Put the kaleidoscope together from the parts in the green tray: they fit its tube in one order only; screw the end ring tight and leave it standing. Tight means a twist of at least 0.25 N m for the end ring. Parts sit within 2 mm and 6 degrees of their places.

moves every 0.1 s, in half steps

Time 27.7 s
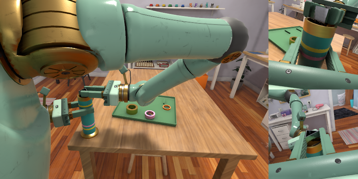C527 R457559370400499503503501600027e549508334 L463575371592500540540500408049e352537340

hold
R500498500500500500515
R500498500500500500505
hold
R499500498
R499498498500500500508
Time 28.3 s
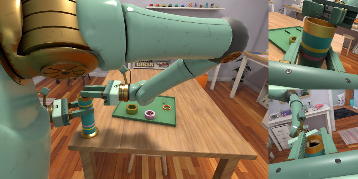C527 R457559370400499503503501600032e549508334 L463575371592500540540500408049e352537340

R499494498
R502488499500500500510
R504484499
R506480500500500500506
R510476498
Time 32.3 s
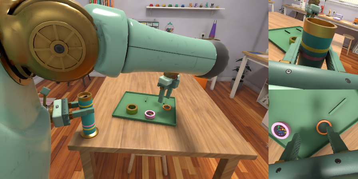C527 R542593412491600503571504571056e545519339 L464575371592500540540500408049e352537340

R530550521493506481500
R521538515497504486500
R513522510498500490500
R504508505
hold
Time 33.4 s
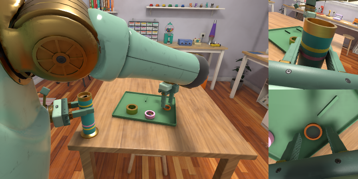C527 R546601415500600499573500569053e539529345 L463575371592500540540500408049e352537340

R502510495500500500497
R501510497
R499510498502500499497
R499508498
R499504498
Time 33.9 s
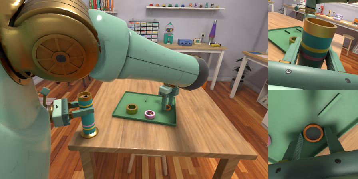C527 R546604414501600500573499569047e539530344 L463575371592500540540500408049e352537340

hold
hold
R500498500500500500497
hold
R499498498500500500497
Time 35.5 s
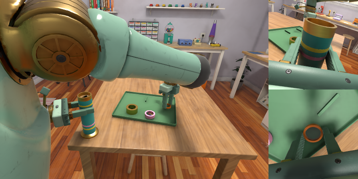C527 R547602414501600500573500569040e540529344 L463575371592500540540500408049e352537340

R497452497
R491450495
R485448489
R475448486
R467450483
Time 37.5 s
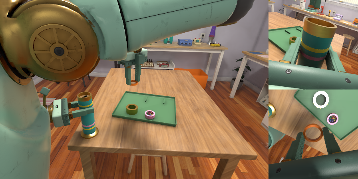C527 R500559390500600500573500569040e547489336 L463575371592500540540500408049e352537340

R446478472
R444480473
R445484474
R444486473
R441488470
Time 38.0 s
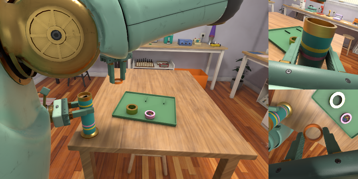C527 R485554382501600500573499569040e544489341 L463575371592500540540500408049e352537340

R436494469
R436500467
R432506464
R430508463
R430510465
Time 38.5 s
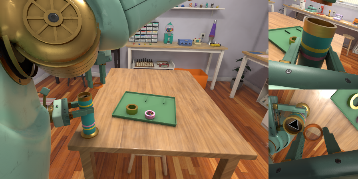C527 R469555374501600500573499569040e533476352 L463575371592500540540500408049e352537340

R438512468
R456512476
R473512485
R487516494
R496518500
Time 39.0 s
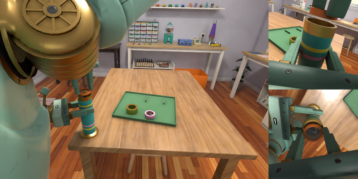C527 R458559368501600500573500569040e523472360 L463575371592500540540500408049e352537340

R500512500
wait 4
R500500500
hold
R499502498
R499504498
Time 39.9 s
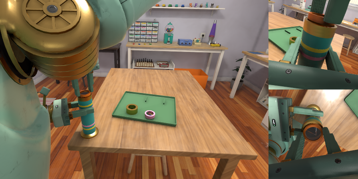C527 R458561369500600500573500569040e523473361 L463575371592500540540500408049e352537340

hold
R499502498
hold
hold
hold
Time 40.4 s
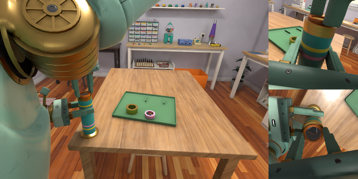C527 R458562368500600500573500569040e522474361 L463575371592500540540500408049e352537340

hold
hold
R500500500
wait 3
R499500498500500500507
hold
hold
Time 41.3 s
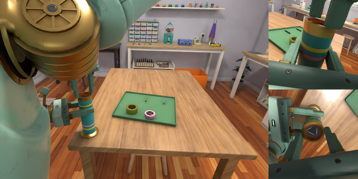C527 R458562368500600500573500569047e522474362 L463575371592500540540500408049e352537340

hold
R500496500500500500508e506508500
R500492500e510508498
R502486499500500500509e506496493
R504480499
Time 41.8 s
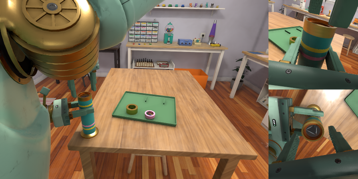C527 R458561369500600500573500569064e523474361 L463575371592500540540500408049e352537339

R504482499
hold
hold
R499498498
hold
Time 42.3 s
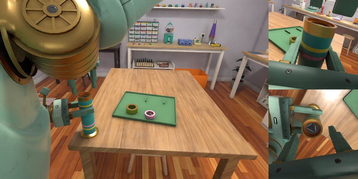C527 R459558369500600500573500569064e524473360 L463575371592500540540500408049e352537339

R507498502
R517498506
R530500512
R545500517
R554500522
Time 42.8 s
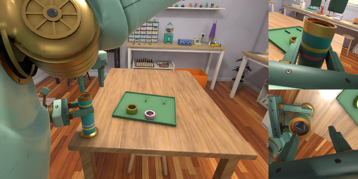C527 R467558372500600499573501569064e531476355 L463575371592500540540500408049e352537339

R559500524
R561500525
R563500523501500497500e541548458
R562504521
R562510521
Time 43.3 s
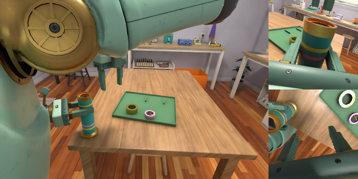C527 R483559379499600500572501569064e543489342 L463575371592500540540500408049e352537339

R561516523e523534465
R559522524e509492475
R561524525e505474479
R565530524
R567534523
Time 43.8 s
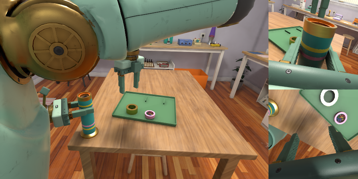C527 R500566386500600500572500569064e547490335 L463575371592500540540500408049e352537339

R563538523
R556540523
R552542523
R547544520
R541546516
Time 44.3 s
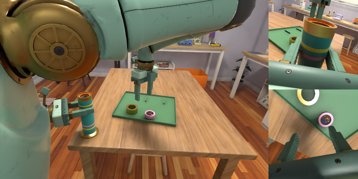C527 R514578392500600499573500569064e547491335 L463575371592500540540500408049e352537339

R535548512
R529552512
R524556512
R521556509
R516550507
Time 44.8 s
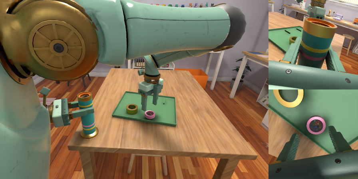C527 R521592395500600499573500569064e548502337 L463575371592500540540500408049e352537339

R509540505
R503526503
R503512501
hold
hold
hold
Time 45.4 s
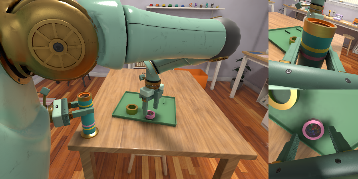C527 R522598396500600500573500569064e547508337 L463575371592500540540500408049e352537339

R500502500500500500497
R500506500
R501510502500500500497
R501510502
R498512501500500500497
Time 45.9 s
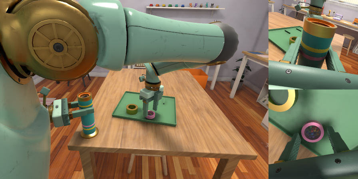C527 R523600396500600500572500569058e547511338 L463575371592500540540500408049e352537339

R499512498
R499510498
R500508500
R500504500
hold
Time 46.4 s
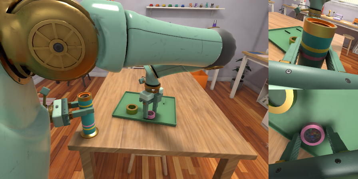C527 R523603396500600500572500569055e547513338 L463575371592500540540500408049e352537339

R499500498500500500496
hold
R500498500500500500496
R500498500
R500498500502500499496
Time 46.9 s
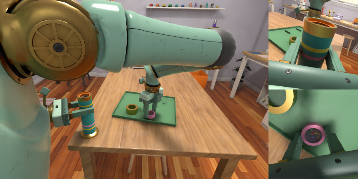C527 R522603397500600500572500569048e547514338 L463575371592500540540500408049e352537339

hold
R499498498500500500496
hold
hold
R499488498
R499474498
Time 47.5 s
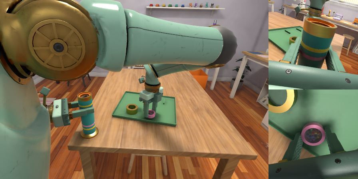C527 R522602396500600500573500569047e547512338 L463575371592500540540500408049e352537339

R499460498
R500450500
R492444497
R484442493
R474440489
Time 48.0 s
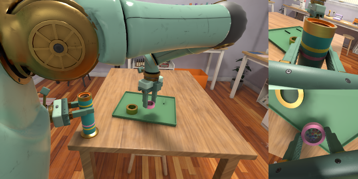C527 R520588396501600500573499569047e548501337 L463575371592500540540500408049e352537339

R466442485
R459444482
R453446478
R450448477
R449452479
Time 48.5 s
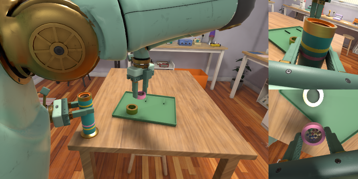C527 R508573390501600500572499569047e547491335 L463575371592500540540500408049e352537339

R451456479
R451458479
R453458478
R452458476499500503500
R449460475e499522509
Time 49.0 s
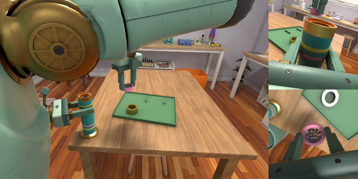C527 R495561384500600500573500569047e547490336 L463575371592500540540500408049e352537339

R447464476e498524516
R446466476e488492524
R441468476
R439474477
R439482477
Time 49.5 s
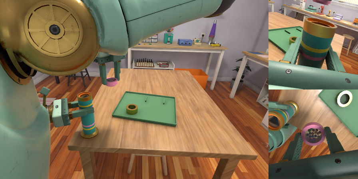C527 R479553378501600500573500569047e542485343 L463575371592500540540500408049e352537339

R438490473
R434498470
R428506470
R426512471
R443516475
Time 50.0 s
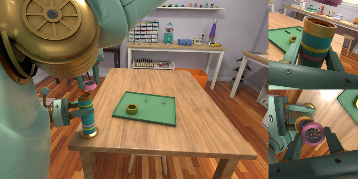C527 R461554370501600500572499569047e528472355 L463575371592500540540500408049e352537339

R463516482
R483518489
R495518498
R500512500
hold
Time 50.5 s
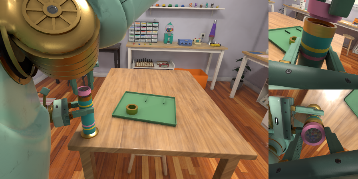C527 R458558368500600500573501569047e523472360 L463575371592500540540500408049e352537339

hold
hold
R500500500
R501502502
R501504502
R501504502
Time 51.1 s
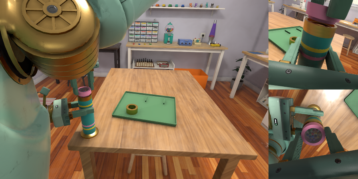C527 R458559369500600500573501569047e523472360 L463575371592500540540500408049e352537339

R501504502
hold
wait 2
R499500498
R499500496
hold
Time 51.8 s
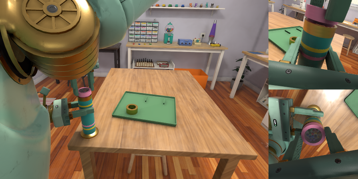C527 R458560369500600500573501569047e523472361 L463575371592500540540500408049e352537339

R499500496
hold
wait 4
R500500500
R500502500
R502502499
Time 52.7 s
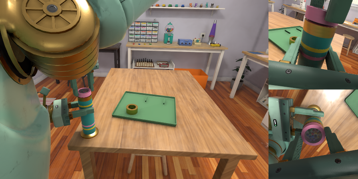C527 R458560369500600500573501569047e522473361 L463575371592500540540500408049e352537339

R501502497e503506501
R499502498e503508503
hold
hold
hold
R501500497500500500514
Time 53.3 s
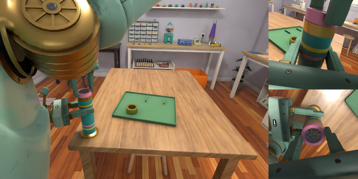C527 R458561369500600500573501569047e523474361 L463575371592500540540500408049e352537339

R499500498500500500509
hold
hold
R502494499500500500510
R502486499
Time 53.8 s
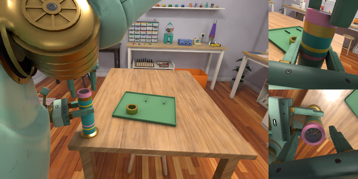C527 R458561369500600500573501569066e523474361 L463575371592500540540500408049e352537339

R500478500500500500508
R500472500
R499476498
R499488498
hold
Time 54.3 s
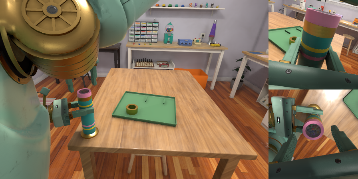C527 R458555369499600500572501569074e524472359 L463575371592500540540500408049e352537339

hold
R507498502500496500500
R516498507500488500500
R524500512500482500500
R531500518500478500500
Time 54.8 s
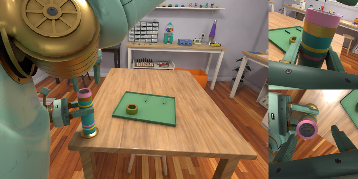C527 R461555370499600499567501574074e527473357 L463575371592500540540500408049e352537339

R537498522502472499500
R541498523501470497500
R541500523501468497500
R540502525502468499500
R536500527500470500500
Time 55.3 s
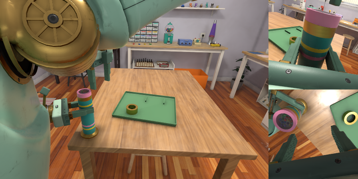C527 R472556378499600500541500591074e535477350 L463575371592500540540500408049e352537339

R534500527499470498500e516518487
R534502525501470497500e513514489
R534504525502470499500
R533508528500470500500
R533514530499470498500
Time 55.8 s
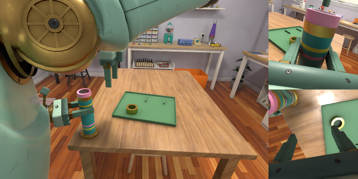C527 R482557385500600500513501599074e539480346 L463575371592500540540500408049e352537339

R532522533501470497500
R530526533502468499500
R530532531500468500500
R530536531500470500500
R528538532502470499500
